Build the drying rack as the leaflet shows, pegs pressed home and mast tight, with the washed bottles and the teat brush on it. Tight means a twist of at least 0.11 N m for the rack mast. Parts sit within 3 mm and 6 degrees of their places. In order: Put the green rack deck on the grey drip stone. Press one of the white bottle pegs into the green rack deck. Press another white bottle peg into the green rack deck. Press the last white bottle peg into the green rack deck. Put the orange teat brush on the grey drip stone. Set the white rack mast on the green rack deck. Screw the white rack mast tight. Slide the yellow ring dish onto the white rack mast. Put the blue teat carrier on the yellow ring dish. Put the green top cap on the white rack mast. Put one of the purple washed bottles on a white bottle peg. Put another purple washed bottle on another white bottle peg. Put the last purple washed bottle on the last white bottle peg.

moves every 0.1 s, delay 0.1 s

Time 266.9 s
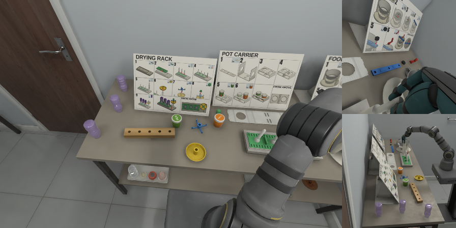C550 R656623344500600500596500529000t506531605i519545605m506537559e566563295 E505550

Rt510510496i497491496
Rt510511496
Rt510512496
hold
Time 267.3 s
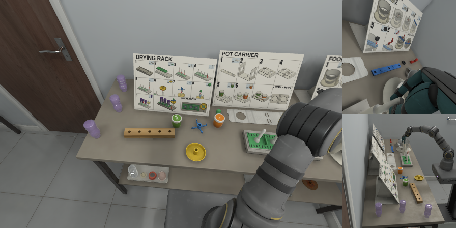C550 R656623344500600500596500529000t508529605i515546605m506537559e566563295 E505550

Rt505499500i498503500
Rt504496500i498506500
Rt503496500i499505500
Rt498498500i503503500
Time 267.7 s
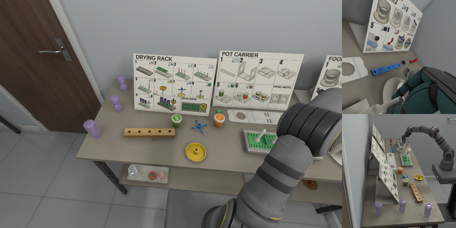C550 R656623344500600500596500529006t513525605i513551605m506537559e566563295 E505550

Rt492501500i507500500
Rt490504500i510496500
Rt492506500i507495500
Rt499507499i502493499
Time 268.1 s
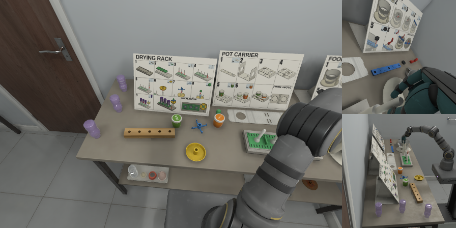C550 R656623344500600500596500529004t504527605i522550606m506537559e566563295 E505550

Rt506510499i496490498
Rt510511498i494488496
Rt511507499i496492497
Ri497493497
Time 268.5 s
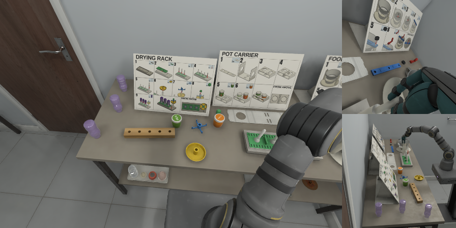C550 R656623344500600500596500529000t505532605i520544605m506537559e566563295 E505550

Rt510507498
Rt510509497
Ri497492496
Rt510510497i497491496
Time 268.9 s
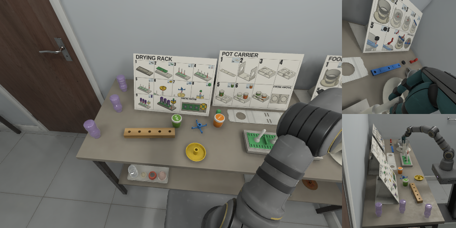C550 R656623344500600500596500529000t507530605i519545606m506537559e566563295 E505550

Rt510511497
Rt509512496i498490496
Rt509513496
Rt506499500i498502500
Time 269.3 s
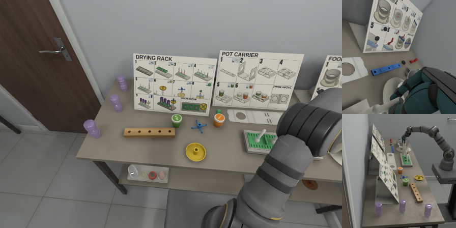C550 R656623344500600500596500529001t509528605i514547606m506537559e566563295 E505550

Rt505497500i499505500
R500500500t503496500i499505500
Rt499497500i501504500
Rt494500500i506501500
